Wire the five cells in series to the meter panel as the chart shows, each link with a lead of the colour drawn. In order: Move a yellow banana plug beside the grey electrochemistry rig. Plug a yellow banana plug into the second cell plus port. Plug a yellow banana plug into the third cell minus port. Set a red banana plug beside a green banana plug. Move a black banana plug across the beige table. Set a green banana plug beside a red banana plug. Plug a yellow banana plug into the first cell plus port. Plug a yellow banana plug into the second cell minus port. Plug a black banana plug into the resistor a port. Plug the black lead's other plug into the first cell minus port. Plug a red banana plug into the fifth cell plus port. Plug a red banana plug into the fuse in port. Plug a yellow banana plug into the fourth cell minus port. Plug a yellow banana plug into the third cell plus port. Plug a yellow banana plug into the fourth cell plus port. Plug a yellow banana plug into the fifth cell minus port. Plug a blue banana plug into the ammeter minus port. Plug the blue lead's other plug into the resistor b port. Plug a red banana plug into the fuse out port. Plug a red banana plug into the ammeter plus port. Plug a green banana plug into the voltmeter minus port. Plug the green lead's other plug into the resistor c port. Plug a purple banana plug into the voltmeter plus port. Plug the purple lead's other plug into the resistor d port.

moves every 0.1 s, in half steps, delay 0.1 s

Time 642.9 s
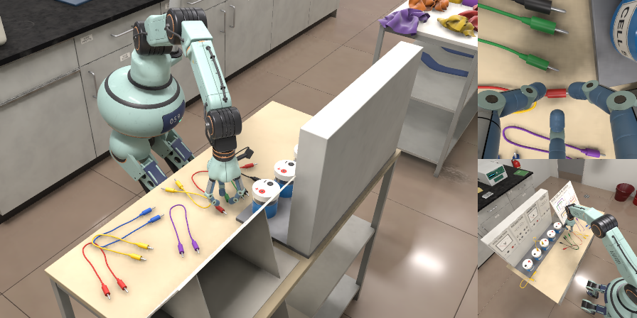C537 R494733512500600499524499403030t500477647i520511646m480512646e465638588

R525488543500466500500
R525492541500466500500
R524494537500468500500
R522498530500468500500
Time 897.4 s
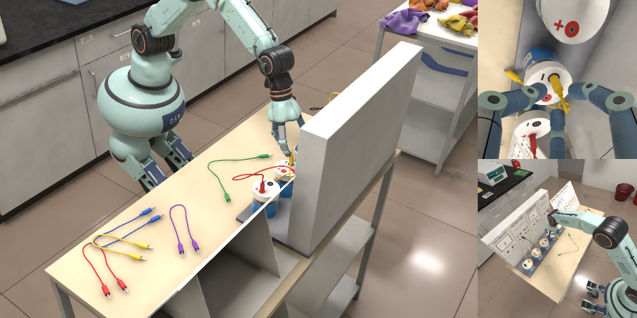C537 R538706535521594473565466432028t500478647i519511647m480512647e473616614

R474492509502486501500
hold
hold
hold
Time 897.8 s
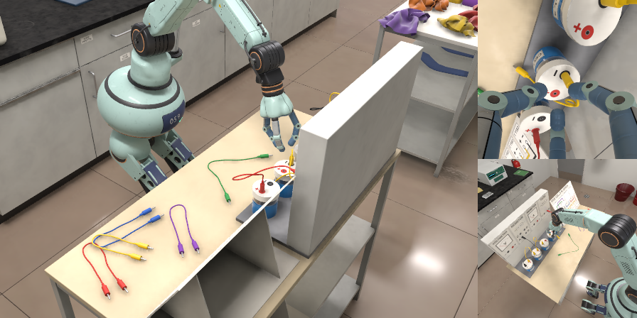C537 R535705536523594475569466436028t500478647i519511647m480512647e470614615

R480498504499490502500
R460498507499480502500
R453514503500480500500
R456536495502484501500
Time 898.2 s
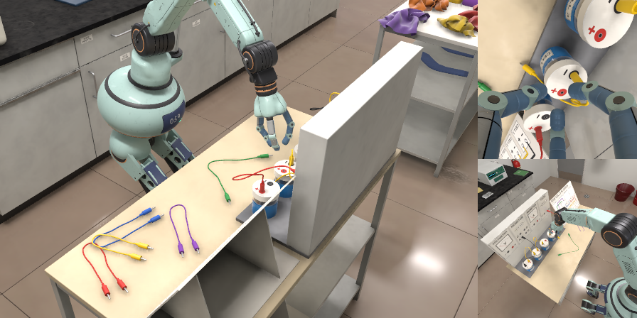C537 R528706537525594477576466444028t500478647i519511647m480512647e467611616

R458554487501486502500
R459560483499486502500
R466554488500490500500
R478538491500494500500
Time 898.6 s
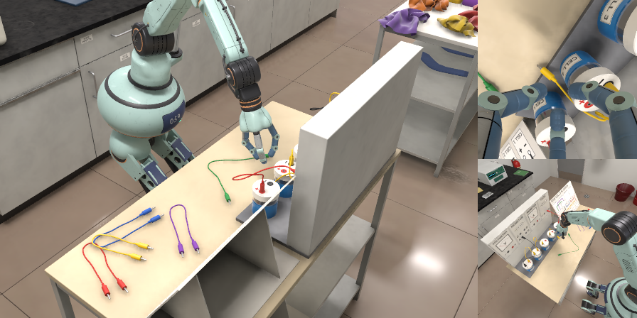C537 R519718534526594480581467452028t500478647i519511647m480512647e466614611

R491518495
R496506499
hold
hold
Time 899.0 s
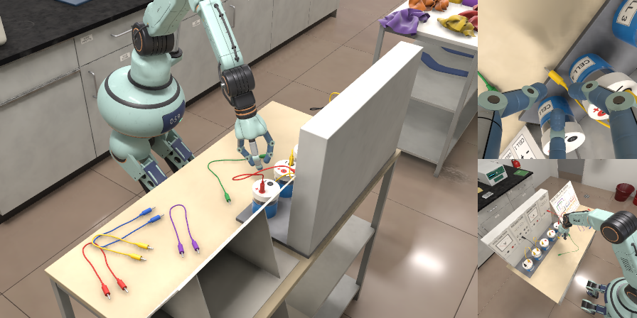C537 R518721534526594480582467453028t500478647i519511647m480512647e466615610

R500500500502504499500t500498500i501500500m499500500
R499502502503510497500
R497506503504516493500
R495508503507522492500
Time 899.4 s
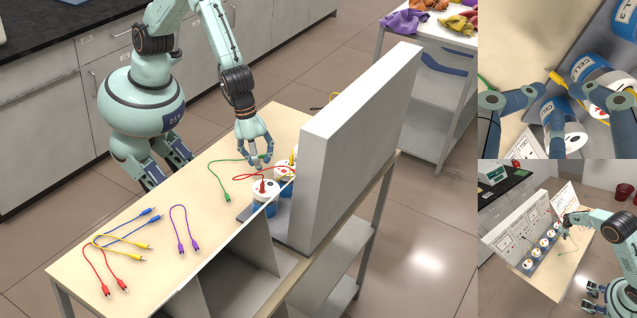C537 R518721534528594481577466447030t500476647i520511647m480512647e465615610

R491508502509526492500
R491508502509530490500
R493510502510530488500
R498510501510530488500
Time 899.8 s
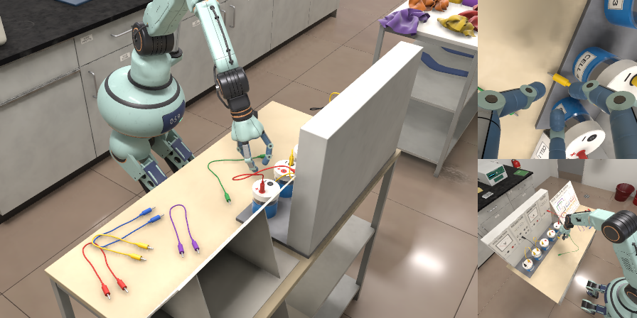C537 R516723534531593481562465429031t500476647i520511647m480512647e465614610

R498508499509530490500
R498508499509530490500
R498508501509530490500
R498510499509530490500
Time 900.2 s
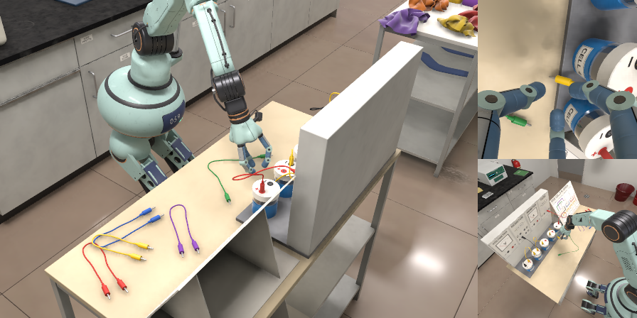C537 R516725534533592480541467415031t500476647i520511647m480512647e464615609

R497508497510530488500
R497508497510528488500
R497508497509530490500
R499508496509530490500
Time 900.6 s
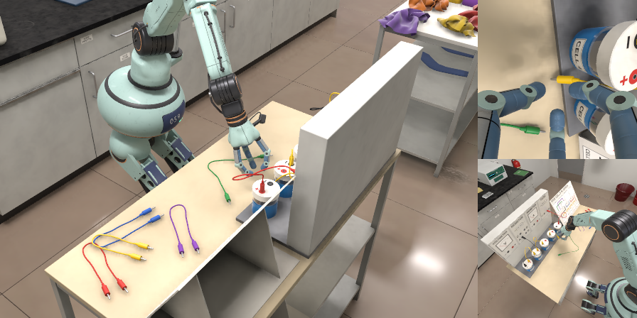C537 R515727534536591479519471406031t500476647i520511647m480512647e464615608

R502506494509528490500
R502508494509528490500
R503508497510530488500
R503508497510530488500
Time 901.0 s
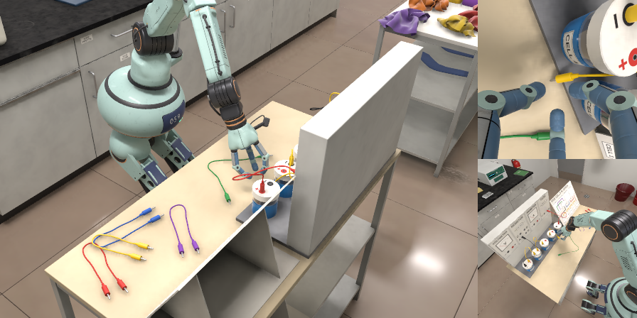C537 R516728533538590477495478403031t500476647i520511647m480512647e464616607

R504506495509528490500
R506508495509530490500
R506508494508530488500
R506508494508530488500
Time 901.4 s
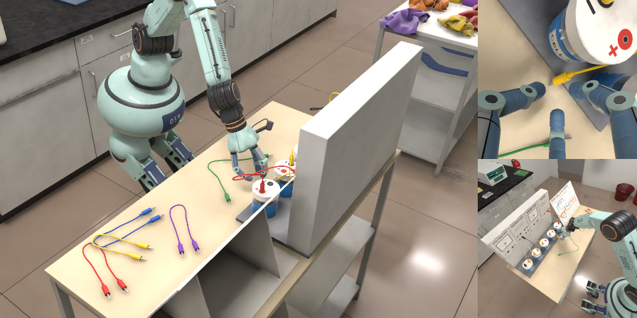C537 R517730531540588475472486405031t500476647i520511647m480512647e465617606

R506508494510528488500
R506508494510528488500
R507506492509528490500
R506506494507524492500
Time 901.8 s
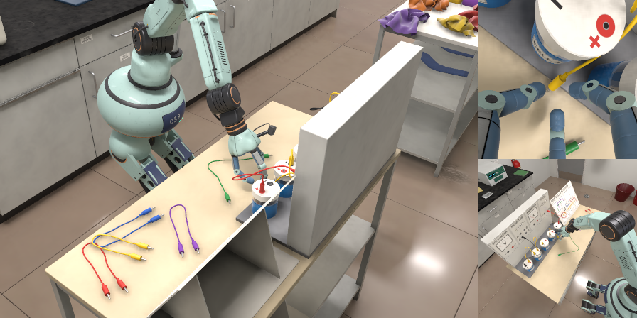C537 R518731530541587472451495413031t500476647i520511647m480512647e465618605

R504504493504518493500
R504502495504512495500
R501502496503506497500
R501500498501502498500
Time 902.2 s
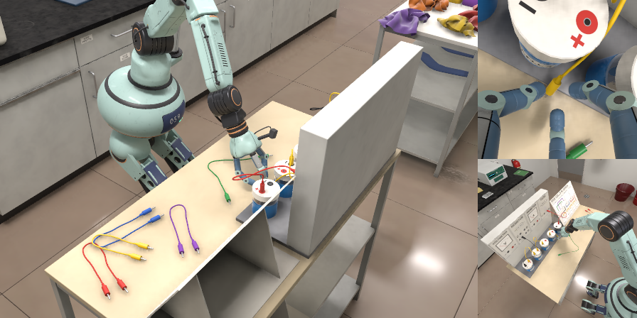C537 R519732529542586471443500418031t500476647i520511647m480512647e466619605

R500500500
hold
hold
R500502500498498499500
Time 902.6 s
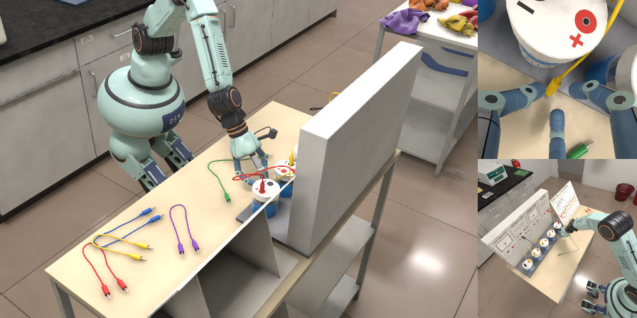C537 R519732529542586471443500418031t500476647i520511647m480512647e466619605

R501506498497496497500
R502510499497492495500
R505514497496490493500
R507516496496490493500
